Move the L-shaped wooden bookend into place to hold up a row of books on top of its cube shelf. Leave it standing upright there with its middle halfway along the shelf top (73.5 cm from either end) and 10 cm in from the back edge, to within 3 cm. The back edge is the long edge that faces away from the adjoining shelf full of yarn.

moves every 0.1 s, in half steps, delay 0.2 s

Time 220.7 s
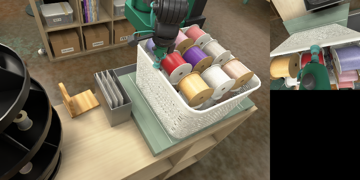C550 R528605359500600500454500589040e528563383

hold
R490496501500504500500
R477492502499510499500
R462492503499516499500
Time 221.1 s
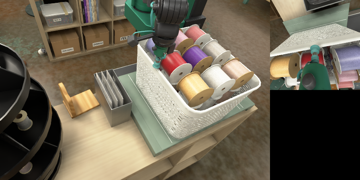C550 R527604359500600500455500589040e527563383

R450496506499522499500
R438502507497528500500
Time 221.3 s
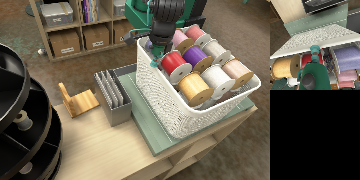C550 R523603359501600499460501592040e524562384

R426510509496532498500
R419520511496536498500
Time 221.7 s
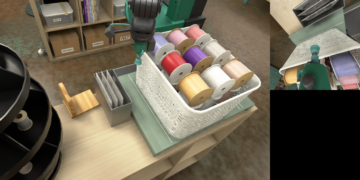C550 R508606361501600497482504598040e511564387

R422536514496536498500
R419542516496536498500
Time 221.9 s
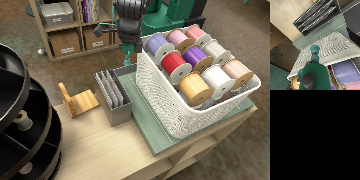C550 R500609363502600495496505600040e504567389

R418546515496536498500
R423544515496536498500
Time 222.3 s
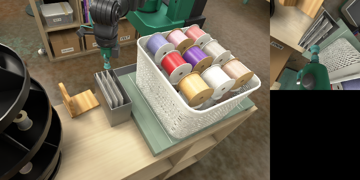C550 R483619366502600492523508597040e489575394

R432546515497536500500
R440546515497534500500
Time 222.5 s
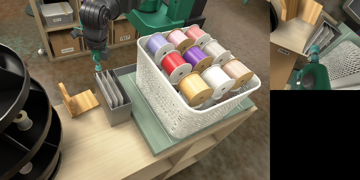C550 R475623368502599490535509593040e483579396

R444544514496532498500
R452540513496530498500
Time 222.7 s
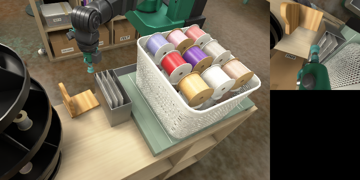C550 R468628369500599489547509588040e478584398

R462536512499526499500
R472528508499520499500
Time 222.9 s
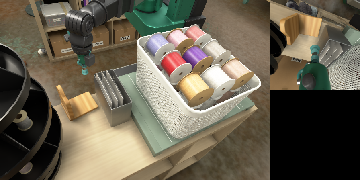C550 R463633371500599487557510581040e473588400

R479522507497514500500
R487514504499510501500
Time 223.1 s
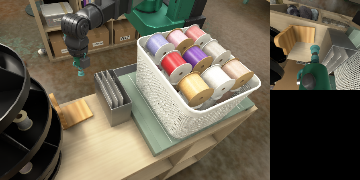C550 R460636372500599487563510577040e471590401

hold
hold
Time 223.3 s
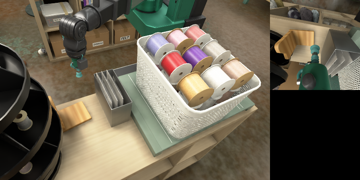C550 R458638372499599486566511574040e470592401

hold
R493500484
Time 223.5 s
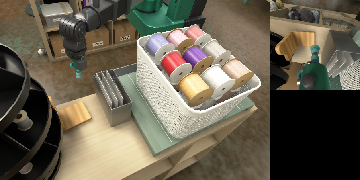C550 R458638372499599486567511574040e470592401

R488504464501500501500
R483512447501502504500
R482522440
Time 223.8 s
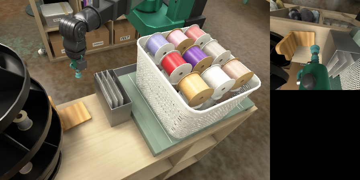C550 R457638370498599487567511574040e469592398

R483542447500502503500
R487564457
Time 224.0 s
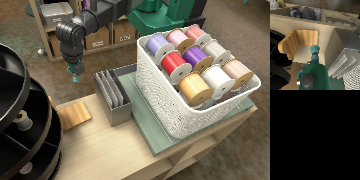C550 R455640364497599487567512573040e467594391

R492572474
R497570491501500501500
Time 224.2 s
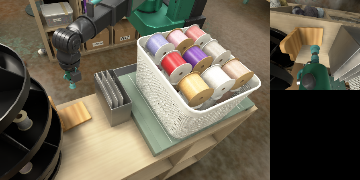C550 R453645359496599487568512573040e466600386

R500564500
R500558500500500500460
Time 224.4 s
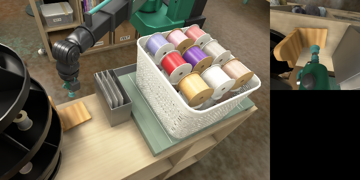C550 R453653356496599488568512573040e465606385

R501548501
R501542501
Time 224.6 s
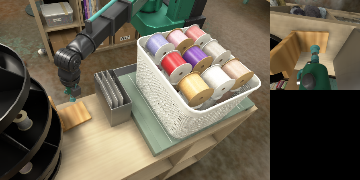C550 R453660356495599488568512573040e466612385

R500536500
R499528499
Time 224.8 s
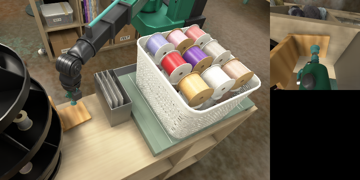C550 R453665356495599488568512573040e466616385

R499520501
R499512501
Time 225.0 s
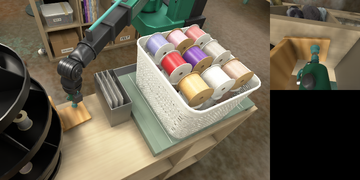C550 R453669356495599488568512573000e465619385

R501506501
hold
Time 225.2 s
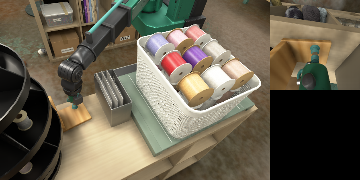C550 R453670356495599488568512573000e465620385

R501502501
R501498501
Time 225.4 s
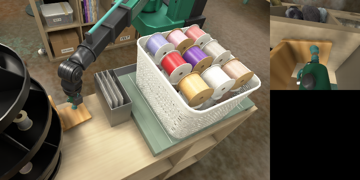C550 R453670356495599488568512573000e465620384

R504492504
R507488507
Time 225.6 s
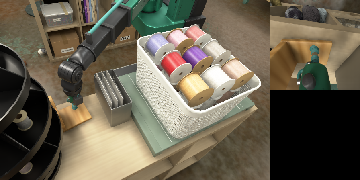C550 R453670356495599489568512573000e465620385

R511484512
R517484515
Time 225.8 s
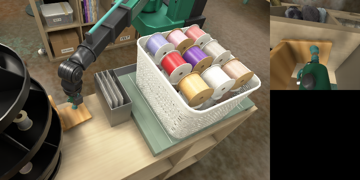C550 R453670357496599488568512573000e466619385

R518484516499500501500
R518488516
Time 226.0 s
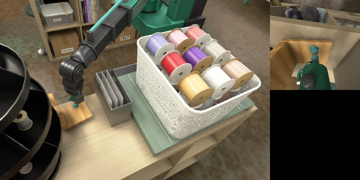C550 R455668358495599488568512573000e468617387

R511494509
hold
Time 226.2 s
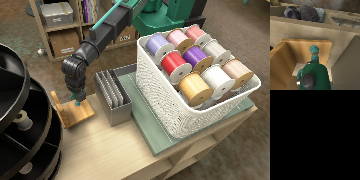C550 R457667360495599488568512573000e470616389

R500498500
hold
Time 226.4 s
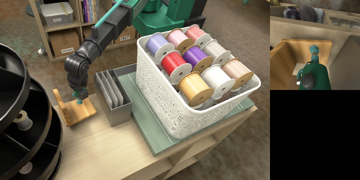C550 R458666361495599488568512573000e470616389

R501498499
R510500485
R522500468
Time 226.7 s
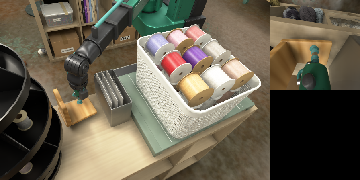C550 R458666361495599488568512573000e470616389

R532498450499498501500
R543498437497494500500
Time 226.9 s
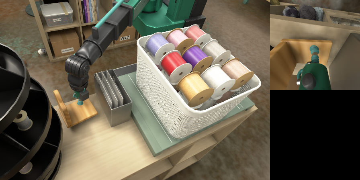C550 R460666357495599488568512573000e472616386

R550498425497488500500
R554498418500484500500
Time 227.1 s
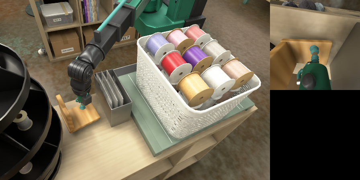C550 R464666351495599488566513574000e475616380

R553498416500476500500
R550498422499468501500
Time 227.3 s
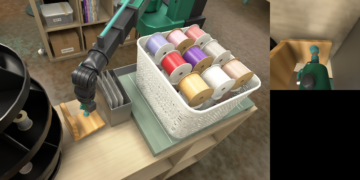C550 R470666342496599488561512578000e480616371

R540498437497464500500
R529498453499464499500
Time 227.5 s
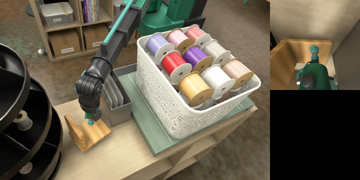C550 R475666333497599487552512585000e484616363

R521498464500464500500
R516498474499464501500
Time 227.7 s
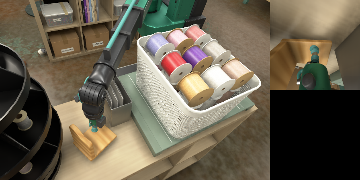C550 R479666328499599487540512591000e486616358

R513498479499462501500
R509498483500462500500
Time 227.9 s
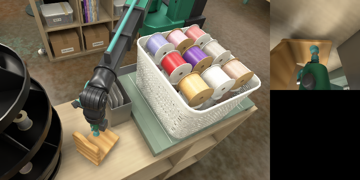C550 R481666324500599487527512595000e487616355

R507498485500462500500
R506500486499464499500
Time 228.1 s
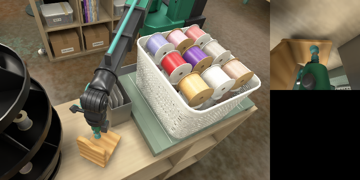C550 R482666323502599488513512598000e487616353

R506500486499466499500
R506500486500466500500
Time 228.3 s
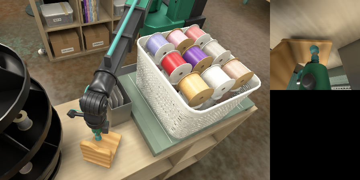C550 R482666321504599488500512599000e487616351

R506502489500470500500
R504502490500472500500
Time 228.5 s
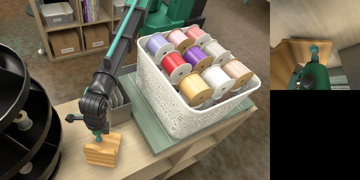C550 R483667319505599489487512598000e487617349

R503502492500474500500
R503504492500476500500
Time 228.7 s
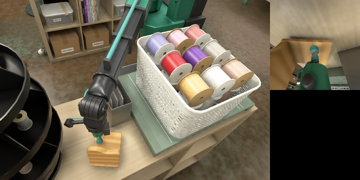C550 R484667318506599490476512596000e487617348

R504506493499480499500
R504506493499484499500
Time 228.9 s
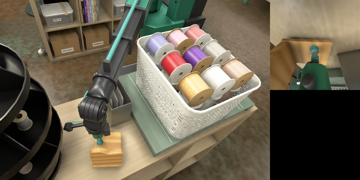C550 R484667317507599491468511594000e487617346

R503506494499486499500
R502506496500490500500
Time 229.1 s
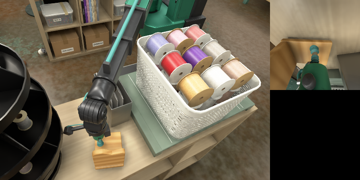C550 R485668317508599491462512592000e487618345

R500508497500494500500
R500508500499496499500
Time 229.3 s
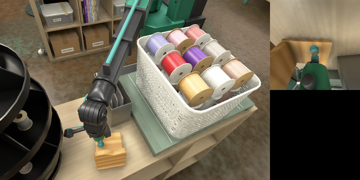C550 R485669316508599491458511590000e487619345

R500506500499498499500
hold
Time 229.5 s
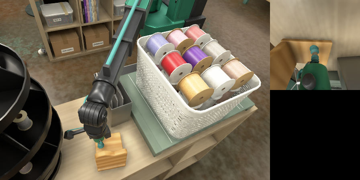C550 R485670316508599491456511589000e487620344

hold
R500502500500500500530
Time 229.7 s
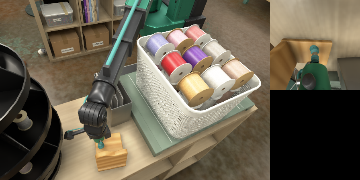C550 R485670316508599491456511589000e487620344

hold
hold
hold
